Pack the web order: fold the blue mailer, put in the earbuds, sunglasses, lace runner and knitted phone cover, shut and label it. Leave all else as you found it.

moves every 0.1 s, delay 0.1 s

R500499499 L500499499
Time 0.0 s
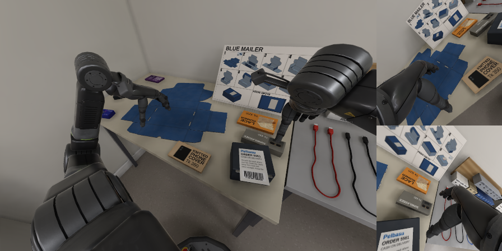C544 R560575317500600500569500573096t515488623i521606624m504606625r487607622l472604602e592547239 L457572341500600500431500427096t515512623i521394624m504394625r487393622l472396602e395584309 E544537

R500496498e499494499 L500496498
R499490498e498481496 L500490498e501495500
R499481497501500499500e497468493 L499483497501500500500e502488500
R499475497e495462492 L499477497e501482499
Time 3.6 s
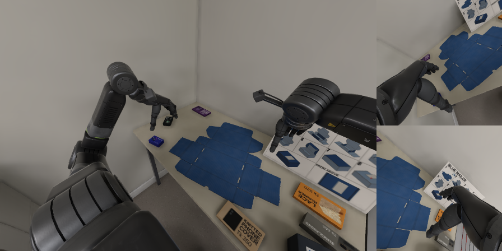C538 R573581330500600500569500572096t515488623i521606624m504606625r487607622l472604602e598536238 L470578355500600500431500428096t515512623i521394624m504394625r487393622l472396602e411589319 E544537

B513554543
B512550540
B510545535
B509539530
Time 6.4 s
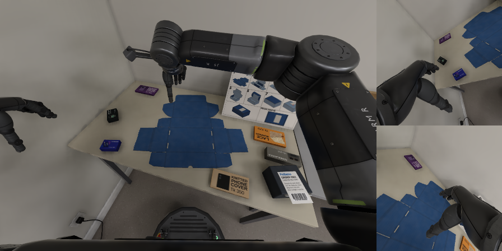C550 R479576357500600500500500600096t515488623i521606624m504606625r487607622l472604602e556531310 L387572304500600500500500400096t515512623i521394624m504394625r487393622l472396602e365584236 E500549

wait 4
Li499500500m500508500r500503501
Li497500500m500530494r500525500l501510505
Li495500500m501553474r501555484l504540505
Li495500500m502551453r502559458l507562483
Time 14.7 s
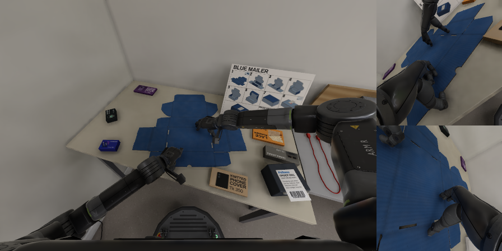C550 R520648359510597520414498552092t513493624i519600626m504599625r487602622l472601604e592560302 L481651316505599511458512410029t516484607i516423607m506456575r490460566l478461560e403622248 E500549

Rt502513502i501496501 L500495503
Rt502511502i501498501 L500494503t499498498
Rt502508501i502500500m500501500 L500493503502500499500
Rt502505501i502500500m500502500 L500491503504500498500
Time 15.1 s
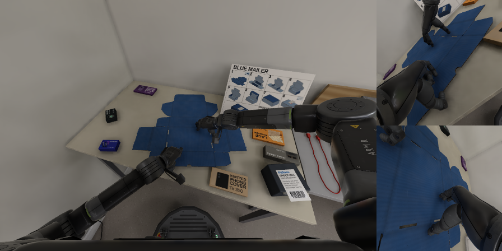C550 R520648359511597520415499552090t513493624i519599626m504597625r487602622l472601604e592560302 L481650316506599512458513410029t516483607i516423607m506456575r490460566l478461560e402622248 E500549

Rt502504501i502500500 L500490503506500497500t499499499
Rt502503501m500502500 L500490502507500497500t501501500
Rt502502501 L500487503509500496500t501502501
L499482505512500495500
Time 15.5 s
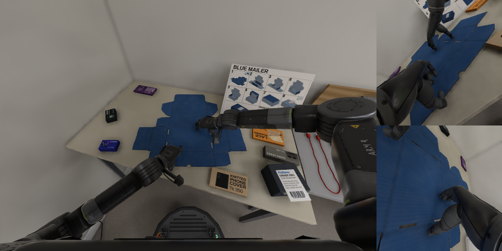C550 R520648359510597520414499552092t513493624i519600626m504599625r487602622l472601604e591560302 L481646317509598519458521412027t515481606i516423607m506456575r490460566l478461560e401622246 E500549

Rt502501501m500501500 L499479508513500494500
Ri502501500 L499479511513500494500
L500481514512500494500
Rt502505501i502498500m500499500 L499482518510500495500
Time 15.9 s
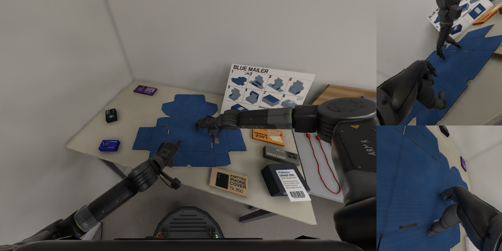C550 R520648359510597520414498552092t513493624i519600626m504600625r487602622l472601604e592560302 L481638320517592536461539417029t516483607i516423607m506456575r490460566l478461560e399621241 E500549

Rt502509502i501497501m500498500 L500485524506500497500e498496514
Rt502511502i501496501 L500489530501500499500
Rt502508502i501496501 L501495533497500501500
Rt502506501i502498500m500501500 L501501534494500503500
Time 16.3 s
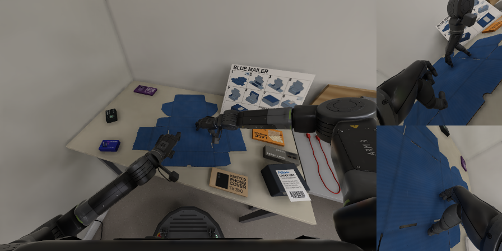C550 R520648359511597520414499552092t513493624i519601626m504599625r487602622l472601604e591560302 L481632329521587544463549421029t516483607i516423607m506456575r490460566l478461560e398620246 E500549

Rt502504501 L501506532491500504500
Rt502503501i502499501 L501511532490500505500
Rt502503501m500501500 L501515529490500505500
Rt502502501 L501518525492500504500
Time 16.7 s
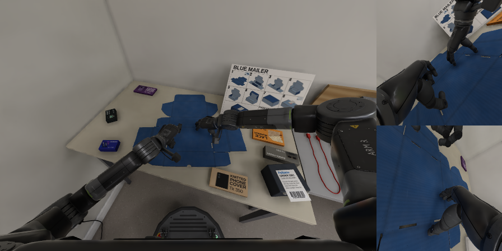C550 R520648359510597520414498552093t513493624i519601625m504600625r487602622l472601604e592560302 L481635342516593534461538416029t516483607i516423607m506456575r490460566l478461560e402618260 E500549

L501514518495500502500
L500508509
Rt502506501i501498500m500499500
Rt502509502i501497501m500498500
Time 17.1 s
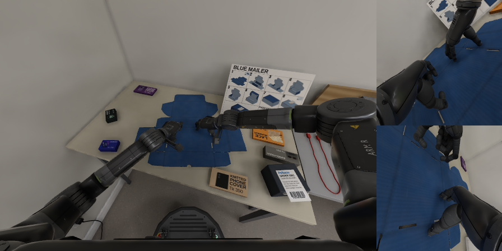C550 R520648359510597520414498552093t513493624i520600626m504600625r487602622l472601604e592560301 L481640349512596527459529414029t516483607i516423607m506456575r490460566l478461560e405616267 E500549

hold
Rt502507502i501497501
Rt502505501i502498500m500501500
L501500501
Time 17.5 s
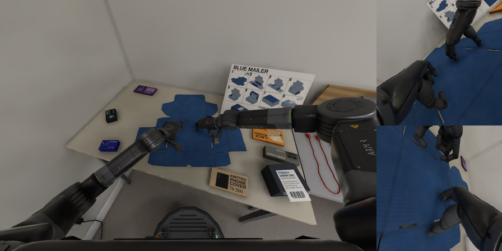C550 R520648359511597520414499552092t513493624i519601626m504599625r487602622l472601604e591560302 L481640349513595527459530414029t516483607i516423607m506456575r490460566l478461560e405616267 E500549

Rt502507501i501498500m500501500 L501501501
Rt502507502
Rt502506502i501500500 L501500501
Rt502505501m500501500
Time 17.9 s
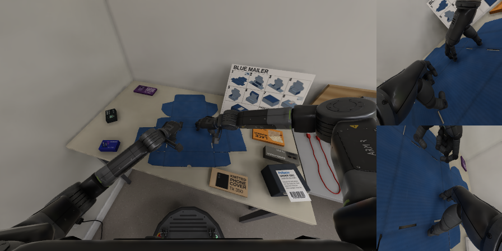C550 R520648359510597520414499552092t513492624i519599626m504599625r487602622l472601604e591560302 L481640349513595527459530414029t516483607i516423607m506456575r490460566l478461560e405616266 E500549

Rt502506501
Rt502510502i501498500m500499500 L501500498499500500500t499503502i499498502
R503511499 L504500485497498501500t499508509i499492510
R503512499t502509502i502499500m500499500 L509499470494495502500t499511514i499487517
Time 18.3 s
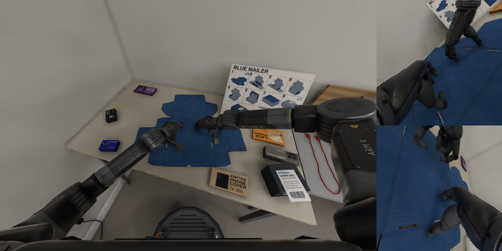C550 R520648359510597520414499552093t513492624i519599626m504600625r487602622l472601604e591560302 L482640349513596527459529414029t516484607i516423608m506456575r490460566l478461560e405616267 E500549

Rt502507502i502500500 L512499461492493503500t500515514i500487514
R504513499t502506502i502501500m500501500 L512499460491493504500t499517509i500486507e514510492
Rt502504501 L512499461491493504500t500515503i500489501e515509493
Ri502501500 L511500463492493503500t500510499i500490498e516510493
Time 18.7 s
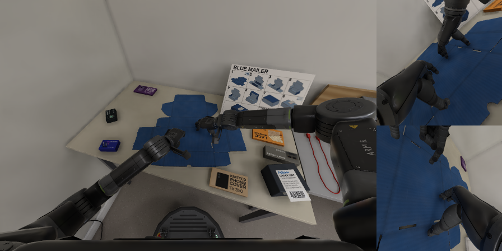C550 R520648359510597520414498552092t512492624i519599626m504599625r487602622l472601604e591560302 L485640334508598518466520408056t515501624i515404625m506456575r490460566l478461560e409620263 E500549

Rt502508502i502498500 L509506471493495503500t500505498
Rt502509502m500499500 L506513481494497502500t500503499
Rt503508502i502498500 L503516493496498502500
Rt503505501i502498500m500501500 L501518501
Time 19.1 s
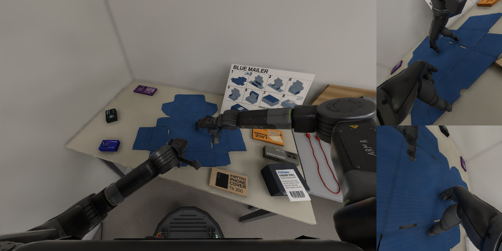C550 R520648359510597520414498552093t512492624i519601625m504600625r487602622l472601604e591560302 L489642321503600509472510404070t515511623i515398625m506456575r490460566l478461560e414624260 E500549

Rt503504501i502499501m500501500 L501512507
Rt503503501 L500505510499500500500
L500500511
Rt503503501i502500500m500501500 L500500511
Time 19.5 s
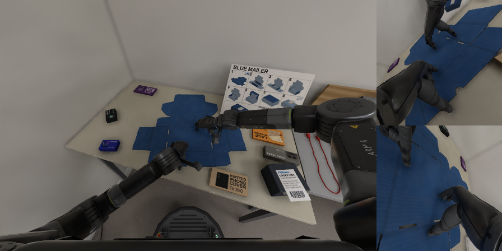C550 R520648359510597520414498552093t512492624i519601626m504600625r487602622l472601604e591560302 L489647322502600507473507404071t515513623i515398625m506456575r490460566l478461560e415624259 E500549

L500500507
Rt502505501i502500500m500499500 L500500504
Rt502507502i502499500m500499500
Lt500499501
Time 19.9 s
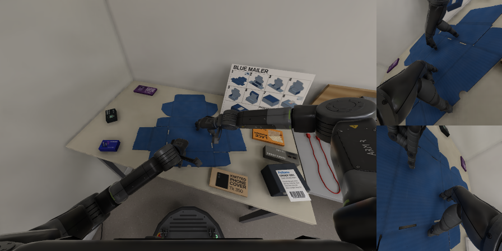C550 R520648359510597520414498552093t512491624i519599626m504600625r487602622l472601604e591560302 L489647325502600507473507404071t515513623i515398625m506456575r490460566l478461560e416624260 E500549

hold
hold
Rt503510502i501498500m500499500 L499500498t500498501
Rt503511502 L499499494
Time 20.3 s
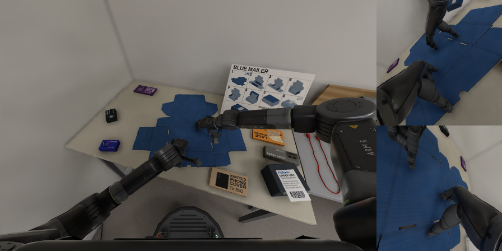C550 R520648359510597520414498552093t512491624i519599626m504600625r487602622l472601604e591560302 L489647325502600507473507404071t515513623i515398625m506456575r490460566l478461560e416624260 E500549

L499500493
Rt503510502 L500501494
Rt503508502i502500500 L500503497t500501500
Rt503506502m500501500 L500504501
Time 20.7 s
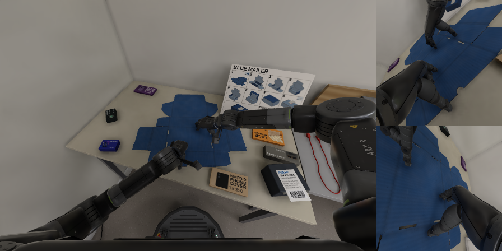C550 R520648359510597520414498552093t512491624i519599626m504599625r487602622l472601604e591560302 L489647322502600507473507404069t515511623i515398625m506456575r490460566l478461560e415624259 E500549

Rt503505502i502501500 L500503505
Rt503504501 L500502508t500501500
Rt503505501 L500501509
Rt503509502i502498500m500499500 L500501509
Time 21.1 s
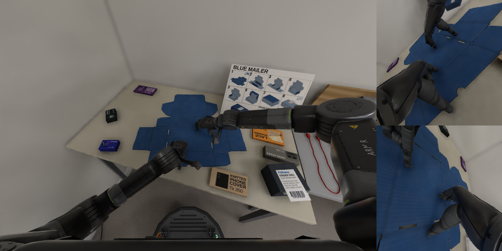C550 R520648359510597520414498552093t512492624i519600626m504600625r487602622l472601604e591560302 L489648323502600507473507404073t516514622i515398625m506456575r490460566l478461560e415624259 E500549

Rt503510502 L500501507t499497501
Rt503508502
Rt503506502i502500500m500501500 Lt498495502
Rt503505501 L500500502t498493502
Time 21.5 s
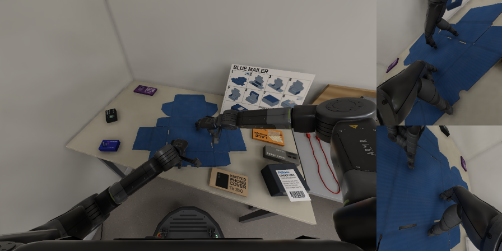C550 R520648359511597520414499552093t512492624i519599626m504599625r487602622l472601604e591560302 L489648325502600507473507404074t516516622i515398625m506456575r490460566l478461560e416624260 E500549

Rt503504501i502501500
Rt503507502i502500500 L500501503t498492503
Rm500499500 L500502505t499492503
Rt503506502 L499502507t499491503
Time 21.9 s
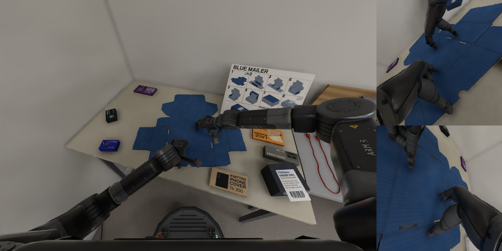C550 R520648359510597520414498552093t512492624i519600626m504600625r487602622l472601604e591560302 L489648325502600507473507404074t515516622i515398625m506456575r490460566l478461560e416624260 E500549

Rt503507501i502499500 L499502509
Rt503510502i502497501m500499500 Lt498488504
Rt503512503 Lt498485504
Rt503510502 L499502505t497483505
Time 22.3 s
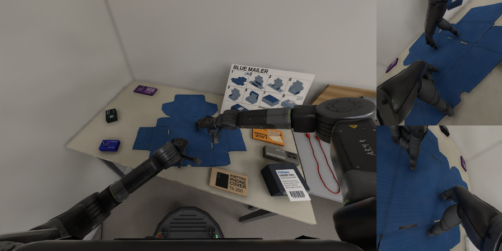C550 R520648360511597520415498552093t512492624i519600626m504599625r487602622l472601604e591560302 L489648326502600506473506404078t516519620i515398625m506456575r490460566l478461560e416624261 E500549

Rt503507502i502498500 Lt497482505
Rt503508502 Lt498483505
Rt503508502 Lt499485504
Rt503507501m500501500 Lt498489503
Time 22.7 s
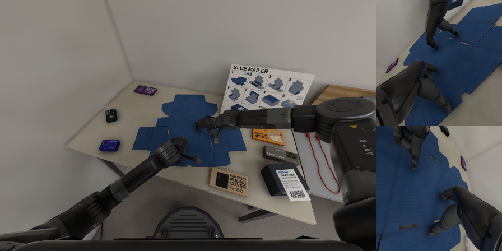C550 R520648360510597520414498552092t512492624i519599626m504599625r487602622l472601604e591560302 L489648327502600506473506404069t514511622i515397625m506456575r490460566l478461560e417624262 E500549

Ri502499500 Lt497492502
Rt503507502 Lt497495501
Rt503506502i502500500 Lt499498500
Rt503505502i502501500m500501500 L499502502t501495502i500503501
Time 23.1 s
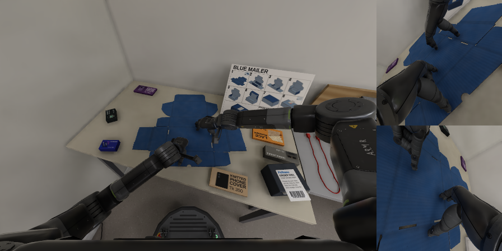C550 R520648360510597520414498552093t512491624i519599626m504599625r487602622l472601604e591560302 L489648327502600506473506404070t513512622i515397625m506456575r490460566l478461560e417624262 E500549

R503513499498500498500t503504501 L499496501t502490502i500509501
R503514499497501496500t503506501i502500500 L500490498t501488502i500512500
Rt503509502i501497501m500498500 L501490492502499499500t501489501i500510497
L502494485503498499500t501492498i500509490
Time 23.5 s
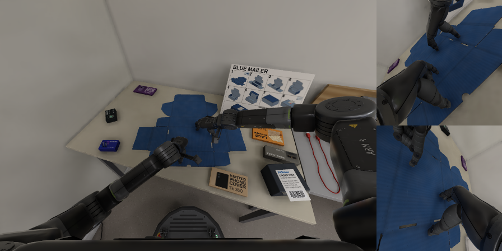C550 R520648359511597520415499552093t513493624i520601626m504600625r487602622l472601604e590560303 L489645326502600507473507404054t514502624i515409625m506456575r490460566l478461560e416623262 E500549

Rt502507502i501497501m500499501 L502498481502498499500t501490492i501511483e497504488
Rt502505501i501498500 L502498481502498499500t501487483i501510485e498503488
Rt503503501i502499500m500501500 L502499482502498500500t500490485i500503492e499504487
L502501483502498500500t499496492i500501498e500504486
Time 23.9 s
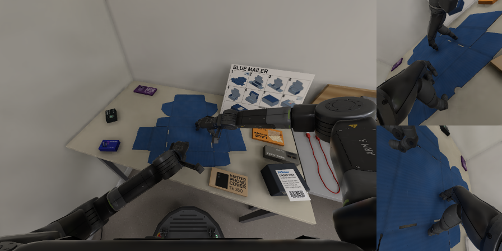C550 R520648360511597520415499552092t512493624i519600626m504599625r487602622l472601604e591560303 L490644318503599511476511403033t516487613i516423608m506456575r490460566l478461560e416625258 E500549

L502508489t499500501i500502500
Rt503503501 L500516496500499500500t500496501i501506498m500500498r500500499l501500498
Ri501501500m500502500 L500520502t500498499i500501500m500500499r499500500l501500500
L499519504t501494497i501503499m500500498r500500498l500500499
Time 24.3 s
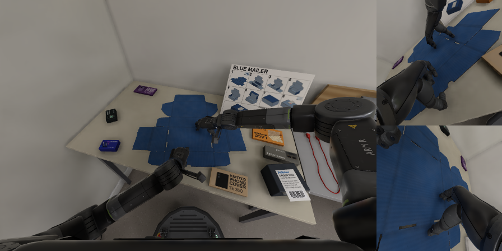C550 R520648360511597520415499552092t513492624i520600626m504598625r487602622l472601604e591560303 L490648314502599512478513403027t515483609i517426607m506456574r490460565l479461559e415626253 E500549

Rt502502501 L500512506t501500498i500497501m500500501r500500501l500500501
Rt503504501i502499500 L500505508
Rt503506501i502498500m500499500 L500501509i499497501r500500501
Rt502509502i502495501m500498500 L499501509t499501500
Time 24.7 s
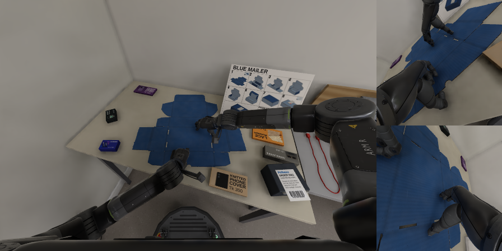C550 R520648360510597520414499552092t513494624i519602625m504600625r487602622l472601604e591560303 L490652316502599512478512403028t516482607i517424607m506456574r490460566l479461560e415627252 E500549

L499501509t499501500
Rt502505502i501496502m500500501 L499501510
Rt503504501i502497501m500501500 Lt499499499
Rt503502501i502497501
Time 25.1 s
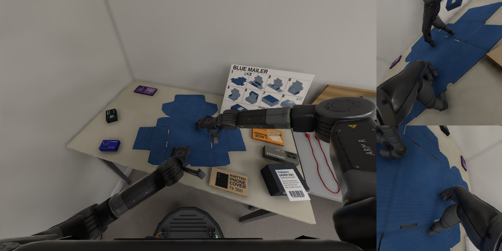C550 R520648360511597520415499552091t512495625i519602625m504599625r487602622l472601604e591560303 L491652319503599512478512403031t516485607i516423608m506456574r490460566l479461560e416626254 E500549

Lt499497499
Rt503501500i502498501
Rm500502500 Lt499496499
Rt503500500 L499500505
L499499505501500500500t499495498
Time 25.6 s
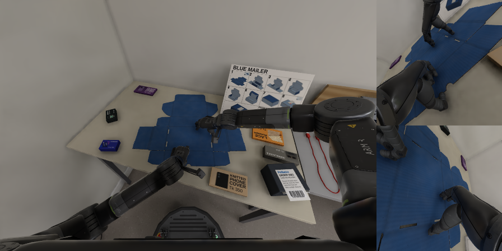C550 R520648360512597520415499552092t512494624i519602625m504599625r487602622l472601604e590560303 L491652319503599512478512403031t516485607i516423608m506456574r490460566l479461560e416626254 E500549

L499497506
Ri503499500 L499496506502500499500
L499494505503501499500
R503514497 L499492505504501499500t499496498
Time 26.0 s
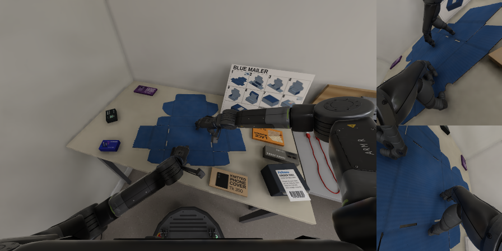C550 R520648360512597520415500553093t512493624i518602625m503600625r487602622l472601604e590560303 L490651319503599513478513403029t516484607i516423608m506456574r490460566l479461560e416626253 E500549

L500491504506500499500
Rt503500500 L500489504508500498500
L500490504507500498500t499496497
hold
